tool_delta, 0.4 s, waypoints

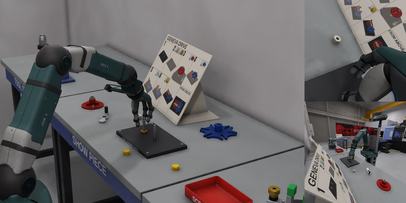R -48 711 1748, 0 100 -1, 55 1 84, 40, tips 15 19 124, 24 74 125, 7 74 125. Base. Camera 762, 0 34 94, 100 1 0

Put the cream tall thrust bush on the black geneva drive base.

R591592474498500486501t500500500i500500500m500500500 B500500500
